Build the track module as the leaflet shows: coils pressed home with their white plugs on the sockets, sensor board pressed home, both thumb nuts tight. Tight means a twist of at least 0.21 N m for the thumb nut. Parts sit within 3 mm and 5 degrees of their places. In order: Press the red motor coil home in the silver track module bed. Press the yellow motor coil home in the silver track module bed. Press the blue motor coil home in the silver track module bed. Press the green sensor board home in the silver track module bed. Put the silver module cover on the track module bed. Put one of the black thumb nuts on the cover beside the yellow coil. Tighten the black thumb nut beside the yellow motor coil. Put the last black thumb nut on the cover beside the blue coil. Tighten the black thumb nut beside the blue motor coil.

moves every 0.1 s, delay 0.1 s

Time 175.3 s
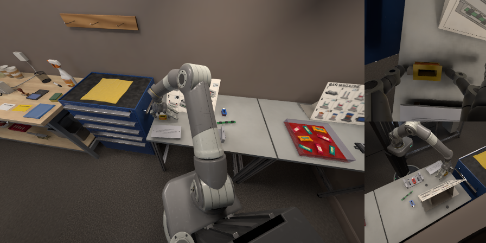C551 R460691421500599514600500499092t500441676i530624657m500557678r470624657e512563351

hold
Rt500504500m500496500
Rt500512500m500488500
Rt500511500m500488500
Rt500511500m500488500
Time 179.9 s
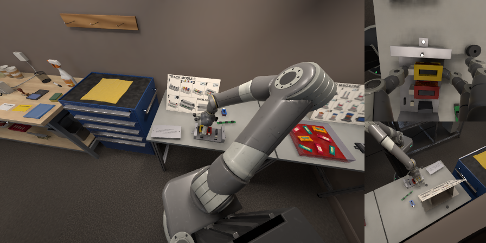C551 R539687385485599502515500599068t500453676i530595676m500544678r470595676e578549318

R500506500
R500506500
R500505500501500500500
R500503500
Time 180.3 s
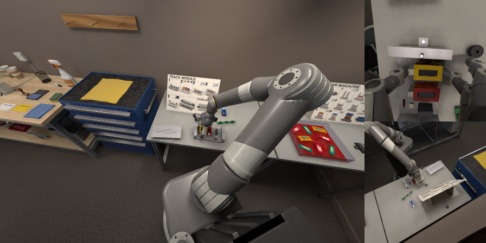C551 R539688385485599501515501599068t500453675i530595676m500544678r470595676e578550320

R500502500
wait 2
Rt500514498m500477496
Rt500502500m500496500
Rt500499500m500501500
Rt500497500m500502500
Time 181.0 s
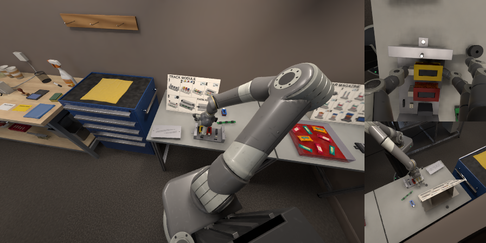C551 R539688385485599502515500599069t500453675i530595676m500545678r470595676e578550319

Rt500496500m500503500
Rt500492501i500505497m500506500r500505497
Rt500486501i500517491m500510500r500517491
Rt500485501i500520488m500508500r500520488
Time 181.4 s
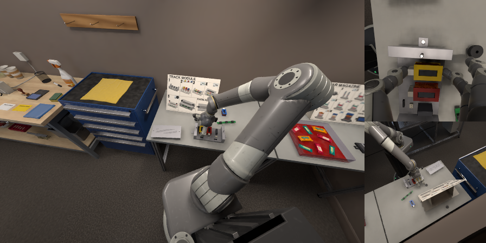C551 R539688385485599502515500599074t500451675i530596675m500549678r470596675e578550319

Rt500485501i500516490r500516490
Rt500485500i500512491m500501500r500512491
R499501496t500484500i500509494r500509494
R500499496t500482500i500507495r500507495
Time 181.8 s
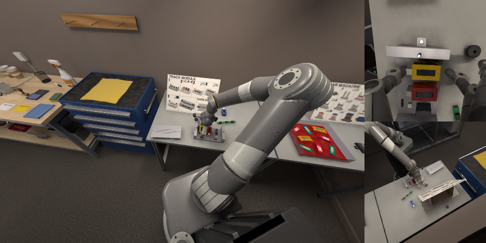C551 R539688386485599503515500599085t500448675i530617663m500556678r470617663e578550319

R500495496t500482499i500504497r500504497
R502484499t500499500
R507478501500500501500t500507500i500501499r500501499
R520481506500499505500t500508501
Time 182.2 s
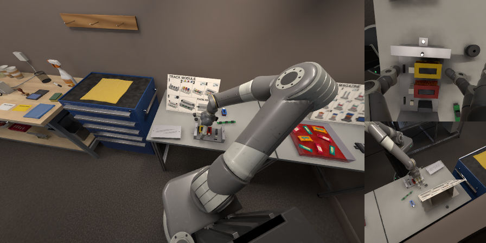C551 R539684384485599503515500599101t500433675i530624657m500556678r470624657e577548316

R534486512501497509500e535516481
R545488517501496513500t500503500e546528481
R550488520501496513500e544533486
R552490524501498508500e531529495
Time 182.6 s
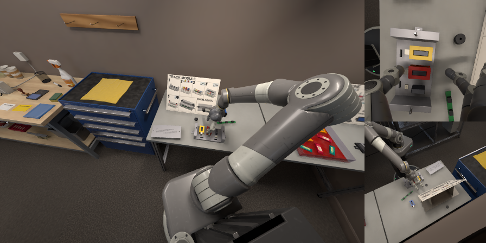C551 R552677389474596503511500599093t500440676i530623658m500556678r470623658e589553308

R551493528500499504500e519525506
R547497532e512524516
R544501536e507525523
R539505539e504528529
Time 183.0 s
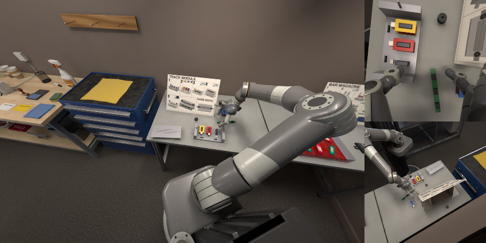C551 R574673401465594503509500600092t500441676i530623658m500556678r470623658e600565310

R532508543e500531534
R524509548e494533540
R518510549e489535542
R512510545
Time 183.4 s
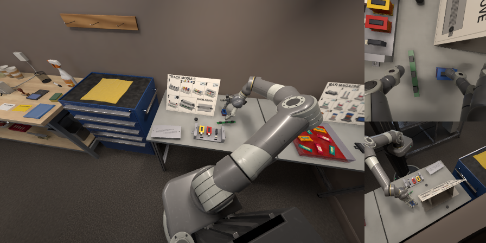C551 R589676420465594502509501600092t500441676i530623658m500556678r470623658e600579325

R508511537
R504513523
R502513510
R501508503
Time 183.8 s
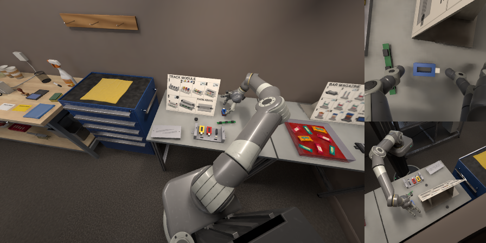C551 R593681435465594502509501600092t500441676i530623658m500556678r470623658e594593340

hold
hold
hold
hold
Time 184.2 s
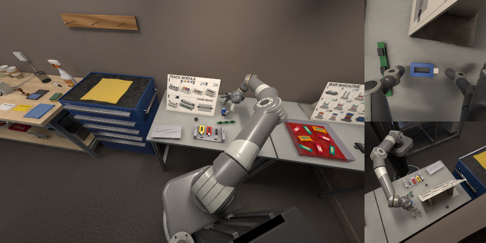C551 R594683436466594503509500600092t500441676i530623658m500556678r470623658e594594341

R500506500
R501512500
R501515500
R500513500
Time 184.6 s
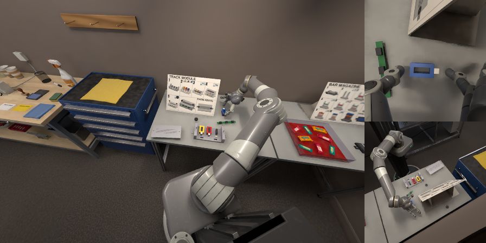C551 R594686436466594503509500600092t500441676i530623658m500556678r470623658e594595341

R499509500
R500506500
hold
R500501500
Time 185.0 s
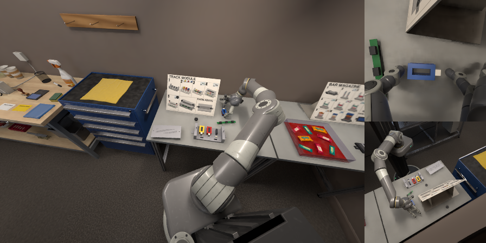C551 R594690436466594503509500600092t500441676i530623658m500556678r470623658e594598342

hold
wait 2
Rt500503500m500496500
Rt500511500m500488500
Rm500488500
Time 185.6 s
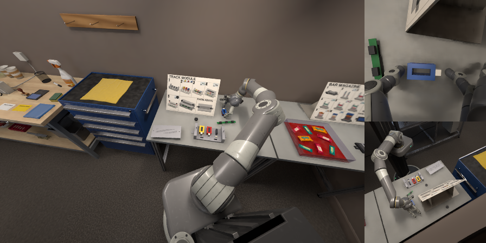C551 R594690436466594503509500600089t500442676i530623658m500554678r470623658e594598342

Rt500511500m500489500
Rt500499500m500495500
Rt500503500i500501499m500494499r500501499
Rt500512498i500498502m500480496r500498502
Rt500522496i500494505m500469492r500494505
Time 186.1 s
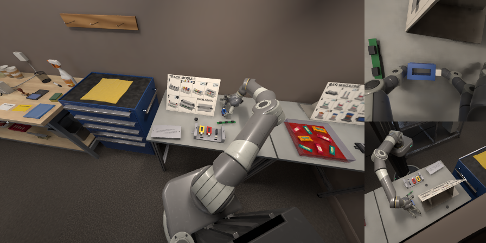C551 R594690436466594503509500600071t500449676i530623659m500544678r470623659e594598342

Rt500524496i500491507m500466491r500491507
R500499500t500525495i500491507m500465490r500491507
R500497499i500494504m500464490r500494504
R501488497501494500500i500498502r500498502
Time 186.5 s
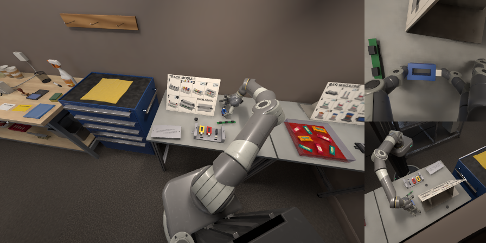C551 R594690436466594503509500600068t500452675i530610669m500543678r470610669e594598342

R504479495501486500500t500524496e498498502
R511474490500477500500e494502506
R516474484499469500500i500499501r500499501e489502510
R516475479499465500500i500496502r500496502
